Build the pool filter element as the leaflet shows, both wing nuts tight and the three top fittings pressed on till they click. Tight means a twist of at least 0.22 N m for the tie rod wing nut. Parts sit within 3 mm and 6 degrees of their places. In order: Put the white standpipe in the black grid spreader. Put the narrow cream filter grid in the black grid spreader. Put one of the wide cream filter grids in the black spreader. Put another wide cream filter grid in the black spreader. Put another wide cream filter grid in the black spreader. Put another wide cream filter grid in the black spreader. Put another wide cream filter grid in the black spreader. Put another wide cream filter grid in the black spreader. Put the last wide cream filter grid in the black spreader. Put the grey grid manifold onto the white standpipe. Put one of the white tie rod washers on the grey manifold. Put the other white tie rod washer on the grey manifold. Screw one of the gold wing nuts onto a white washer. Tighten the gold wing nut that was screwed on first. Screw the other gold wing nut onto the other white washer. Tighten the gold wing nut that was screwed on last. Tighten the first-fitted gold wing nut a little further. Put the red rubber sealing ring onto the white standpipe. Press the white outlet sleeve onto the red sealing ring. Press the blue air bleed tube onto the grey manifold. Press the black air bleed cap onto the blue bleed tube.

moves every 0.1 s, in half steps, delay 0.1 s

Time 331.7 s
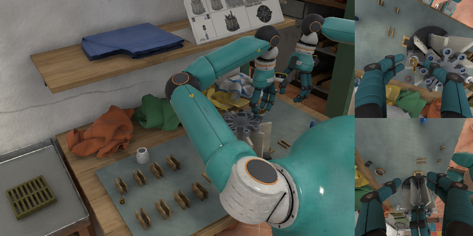C532 R593637503478597487552500414053t500464645i512535646m488535646e677598494 L562636478500600500439500421040t500529646i512472646m488472647e501595439

L500500500500410500500
L500498500500398500500e499482494
L500498500500394500500e498478492
L500500500502394500500e498478492
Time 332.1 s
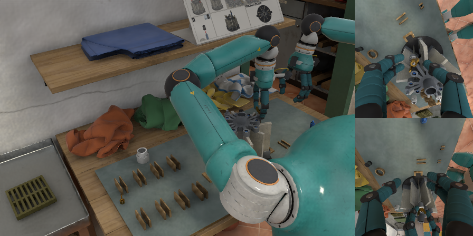C532 R593637503478597487552500414053t500464645i512535646m488535646e677597494 L562636478500600500514500401040t500529646i512472646m488472647e501591438

L500502500500392500500
L500498500500392500500
L500500500500392500500
L500500500500392500500
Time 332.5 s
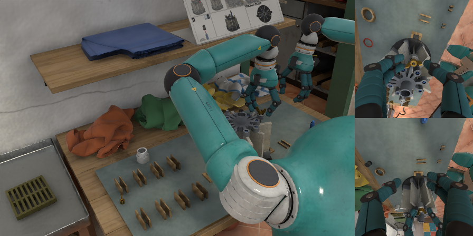C532 R593637503478597487552500414053t500464645i512535646m488535646e676598494 L562636478500600500581500441040t500529646i512472646m488472647e501588437

L500500502502392500500
L500500502502392500500
L500500500500392500500e504474491
L500500500500392500500
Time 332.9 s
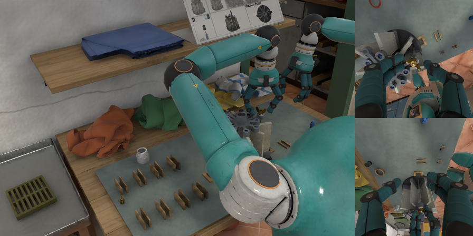C532 R593637503478597487552500414053t500464645i512535646m488535646e677598494 L562636479500600500598500518040t500529646i512472646m488472647e502583435

L500498500500392500500
L500500500500392500500
L500500502500392500500
L500500500500392500500
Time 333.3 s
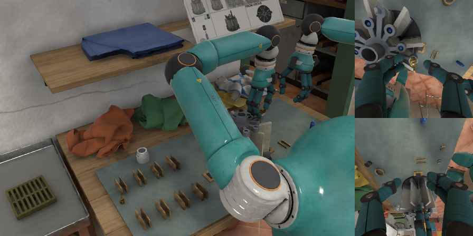C532 R593637503478597486552500414053t500464645i512535646m488535646e677598494 L563636479500600500555500584040t500529646i512472646m488472647e503579434

L500500500500392500500e508472488
L498500500500392500500e510468488
L498500500500392500500
L500500500500392500500
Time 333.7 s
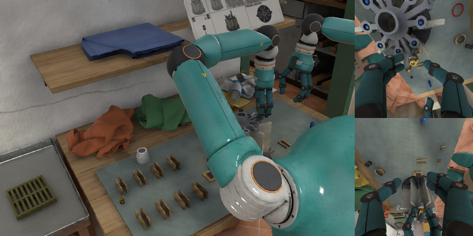C532 R593637503478597487552500414053t500464645i512535646m488535646e677598494 L562636479500600500487500599040t500529646i512472646m488472647e504574432

L500500500500394500500
L500498500500392500500
L500500500500392500500
L500500500500394502500
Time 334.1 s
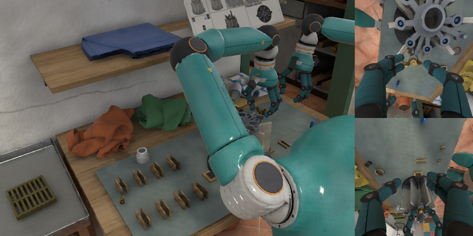C532 R593637503478597486552500414053t500464645i512535646m488535646e677597494 L562636479500600500420500560040t500529646i512472646m488472647e507569430

L500500498500392500500e521468485
L500500498502394500500
L500500500500404500500
L500500500500418500500
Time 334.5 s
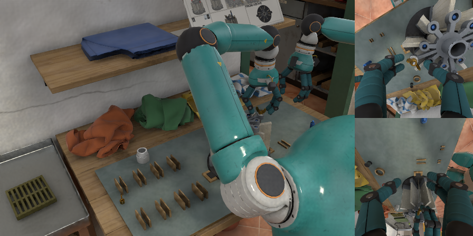C532 R593637503478597486552500414053t500464645i512535646m488535646e677598494 L562636478500600500401500485040t500529646i512472646m488472647e511563426

L500500500500436500500
L500500500500456500500
L500500500500476500500
hold
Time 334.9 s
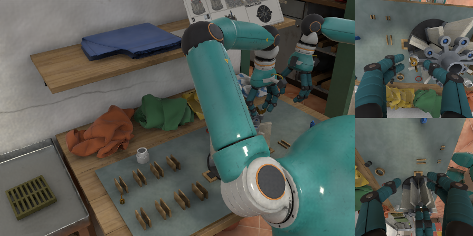C532 R593637503478597487552500414053t500464645i512535646m488535646e677598494 L562636479500600500416500445040t500529646i512472646m488472647e514559425

hold
hold
Lt500495500i500505500m500506500
hold
Lt500495500i500505500m500506500
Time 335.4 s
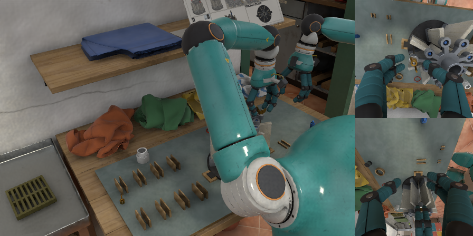C532 R593637503478597487552500414053t500464645i512535646m488535646e677598494 L562636478500600500417500444033t500526646i512475646m488476647e514559425

Lt500495500i500505500m500506500
Lt500495500i500505500m500506500
Lt500495500i500505500m500506500
Lt500495500i500505500m500506500
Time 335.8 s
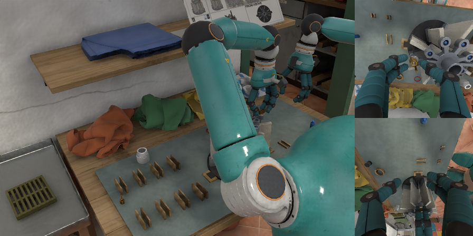C532 R593637503478597487552500414053t500464645i512535646m488535646e677598494 L562636478500600500417500444023t500521646i512480646m488482647e514559425

Lt500495500i500505500m500506500
Lt500495500i500505500m500506500
Lt500495500i500505500m500506500
Lt500495500i500505500m500506500
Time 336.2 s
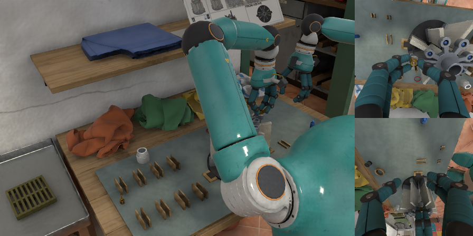C532 R593637503478597487552500414053t500464645i512535646m488535646e677598494 L562636478500600500417500444011t500515646i512485647m488489647e514559425

Lt500500499i500500499m500506500
Lt500494497i500504498m500504498
Lt500485493i500512495m500510495
Lt500477489i500518493m500515492
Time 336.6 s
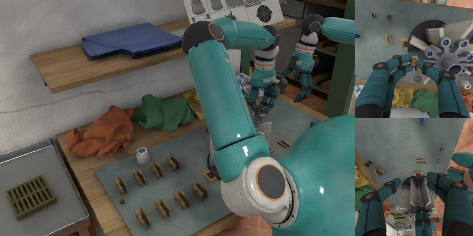C532 R593637503478597487552500414053t500464645i512535646m488535646e677598494 L562636479500600500417500444006t500513645i512487646m488493647e514559425

Lt500482492i500514495m500511494
Lt500481491i500514494m500511494
Lt500479489i500516493m500513493
Lt500477488i500518492m500515492
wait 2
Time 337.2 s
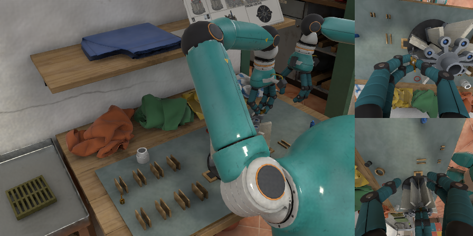C532 R593637503478597487552500414053t500464645i512535646m488535646e677598494 L562636479500600500417500444003t500511645i512488646m488495646e514559425

L504498499500508500500
L504498499500522500500
L504498499500540500500
L504498499500556500500
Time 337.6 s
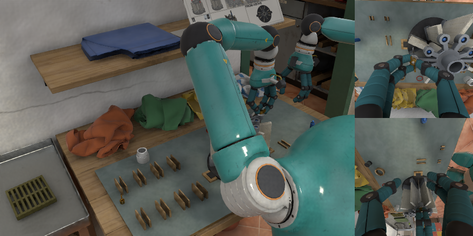C532 R593637503478597487552500414053t500464645i512535646m488535646e677598494 L562636479500600500409500458002t500511645i512488646m488495645e513560425

L504498499500572500500
L503498497498584500500
L503498497498590500500
L502498500500592500500i500520491m500513493
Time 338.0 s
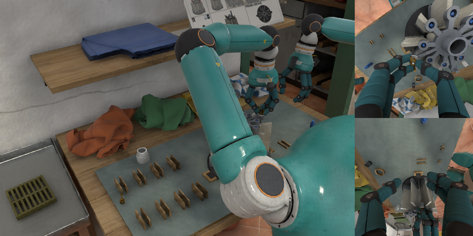C532 R593637503478597487552500414053t500464645i512535646m488535646e677598494 L562636479500600500400500507002t500511645i512488646m488496645e510563427

L502498498500592500500
L500500498500592500500t500481490i500517492m500511494
L500500498500592500500t500479489i500519491m500512494e490518508
L500500498500592502500t500478488i500520490m500513493
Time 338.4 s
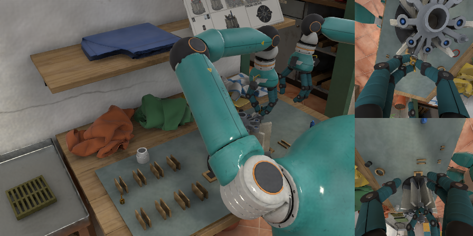C532 R593637503478597487552500414053t500464645i512535646m488535646e677598494 L563636479500600500427500568002t500511645i512488646m488495645e506569430

L498500498500592502500
L498498498498590500500
L498498498500590500500
L498498500500592502500
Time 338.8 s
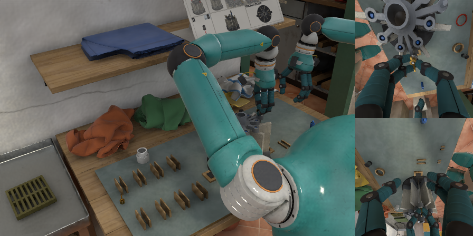C532 R593637503478597486552500414053t500464645i512535646m488535646e677597494 L563636479500600499487501599002t500511645i512488646m488495645e505574432

L496498501500586502500
L496498501500576500500
L496498501502560500500
L496498501502544500500
